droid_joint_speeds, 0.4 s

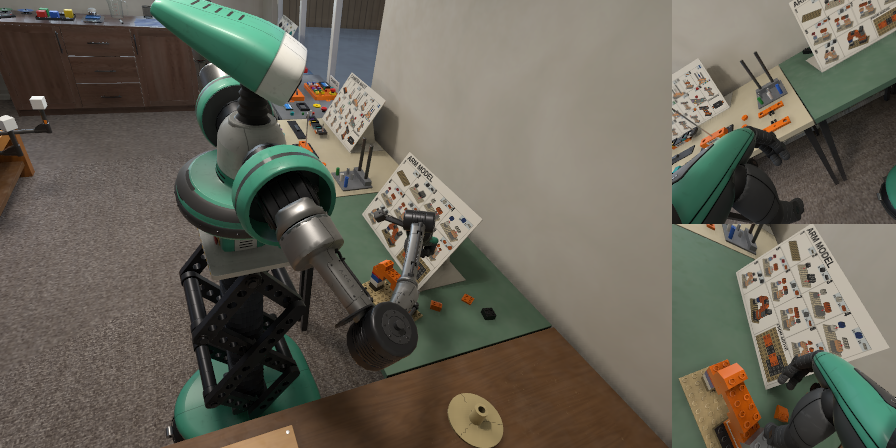R joints 27 64 -37 128 55 -65 11, 405 -189 167, 0 -11 -99, 77 63 -7, 51, tips 15 14 124, 24 79 125, 6 79 125, -10 40 66, -22 39 59. L joints 13 134 -97 121 55 41 36, 114 503 143, 3 -17 -98, -100 2 -3, 50, tips 15 -14 124, 24 -79 125, 7 -79 125, -10 -40 66, -21 -39 59. Torso joints 341. Base. Camera -194 -785 884, 40 69 -60, 90 -42 11

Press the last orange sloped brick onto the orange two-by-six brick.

[0.09, 0.10, 0.05, -0.37, 0.74, 0.15, -1.16, 0.47, 0.000, 0.000, 0.000, 0.000, 0.000, 0.000, 0.000, 0.000, 0.000, 0.000, 0.000, 0.000, 0.000, 0.000, 0.000, 0.00, 0.00, 0.00, 0.00, 0.00, 0.00, 0.00, 0.48, 0.000, 0.000, 0.000, 0.000, 0.000, 0.000, 0.000, 0.000, 0.000, 0.000, 0.000, 0.000, 0.000, 0.000, 0.000, 0.000, 0.000, 0.000, 0.000]
